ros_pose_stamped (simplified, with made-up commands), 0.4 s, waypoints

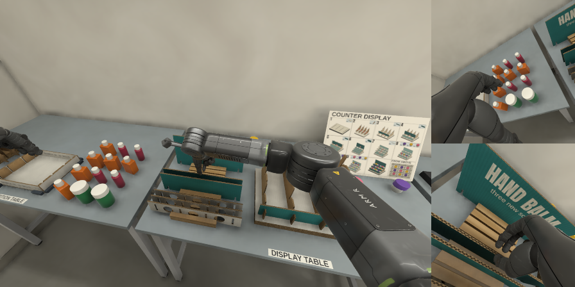R 540 28 983, -13 3 -99, 96 -25 -13, 9, tips 15 36 124, 23 60 125, 6 60 124, -10 40 65, -21 39 59. L 359 429 1215, 0 0 -100, -100 0 0, 96, tips 15 12 123, 21 -106 124, 4 -106 125, -13 -107 122, -28 -104 102. Base. Head -3 39. Camera 78 -2 1490, 78 -5 -62, -6 -100 0
right_pose: {position: {x: 0.5404, y: 0.0281, z: 0.9827}, orientation: {x: -0.788, y: -0.612, z: 0.042, w: 0.051}}
right_gripper: {position: 0.0087}
right_thumb: {thumb_x: 0.0152, thumb_y: 0.0359, thumb_z: 0.1235}
right_index: {index_x: 0.0234, index_y: 0.0597, index_z: 0.1247}
right_middle: {middle_x: 0.0062, middle_y: 0.0595, middle_z: 0.1243}
right_ring: {ring_x: -0.0095, ring_y: 0.0399, ring_z: 0.0650}
right_little: {little_x: -0.0214, little_y: 0.0391, little_z: 0.0592}
left_pose: {position: {x: 0.3587, y: 0.4294, z: 1.2150}, orientation: {x: -0.707, y: 0.708, z: -0.003, w: 0.001}}
left_gripper: {position: 0.0960}
left_thumb: {thumb_x: 0.0151, thumb_y: 0.0120, thumb_z: 0.1231}
left_index: {index_x: 0.0211, index_y: -0.1057, index_z: 0.1242}
left_middle: {middle_x: 0.0040, middle_y: -0.1062, middle_z: 0.1253}
left_ring: {ring_x: -0.0125, ring_y: -0.1069, ring_z: 0.1215}
left_little: {little_x: -0.0281, little_y: -0.1044, little_z: 0.1022}
base: {forward: 0.0000, left: 0.0000, turn_left: 0.000}
head: {pan: -0.061, tilt: 0.672}

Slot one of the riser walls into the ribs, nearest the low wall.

right_pose: {position: {x: 0.5402, y: 0.0279, z: 0.9796}, orientation: {x: -0.788, y: -0.612, z: 0.042, w: 0.051}}
right_gripper: {position: 0.0135}
right_thumb: {thumb_x: 0.0151, thumb_y: 0.0325, thumb_z: 0.1242}
right_index: {index_x: 0.0239, index_y: 0.0612, index_z: 0.1249}
right_middle: {middle_x: 0.0062, middle_y: 0.0609, middle_z: 0.1248}
right_ring: {ring_x: -0.0096, ring_y: 0.0401, ring_z: 0.0661}
right_little: {little_x: -0.0213, little_y: 0.0393, little_z: 0.0601}
left_pose: {position: {x: 0.3587, y: 0.4300, z: 1.2147}, orientation: {x: -0.707, y: 0.707, z: -0.003, w: 0.000}}
base: {forward: 0.0000, left: 0.0001, turn_left: 0.000}
